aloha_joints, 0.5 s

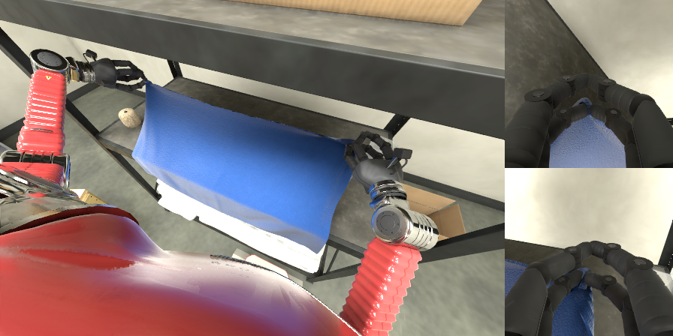R joints -6 -8 -9 134 16 -45 67, 511 -99 1095, 94 34 -7, 34 -94 2, 0, tips 18 -2 147, 18 6 149, -18 2 143, -18 -14 149. L joints 11 57 32 67 -87 70 -87, 520 697 1094, 86 -27 -43, 20 -60 78, 0, tips 18 4 146, 18 -5 148, -18 -8 143, -18 8 145. Torso joints 522. Head 25 54. Camera 85 30 1436, 53 24 -81, 42 -91 0
[0.190, 0.987, 0.556, 1.170, -1.522, 1.223, -1.526, 0.00, 0.018, 0.004, 0.146, 0.018, -0.005, 0.148, -0.018, -0.008, 0.143, -0.018, 0.008, 0.145, -0.110, -0.140, -0.150, 2.337, 0.287, -0.779, 1.167, 0.00, 0.018, -0.002, 0.147, 0.018, 0.006, 0.149, -0.018, 0.002, 0.143, -0.018, -0.014, 0.149, 0.522, 0.430, 0.949]

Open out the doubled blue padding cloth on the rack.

[0.257, 0.966, 0.485, 1.183, -1.587, 1.115, -1.539, 0.00, 0.018, -0.028, 0.124, 0.018, 0.040, 0.110, -0.018, 0.027, 0.120, -0.018, -0.028, 0.118, 0.020, -0.128, -0.203, 2.279, 0.061, -0.879, 1.314, 0.00, 0.018, 0.029, 0.124, 0.018, -0.041, 0.110, -0.018, -0.033, 0.116, -0.018, 0.034, 0.113, 0.521, 0.430, 0.949]
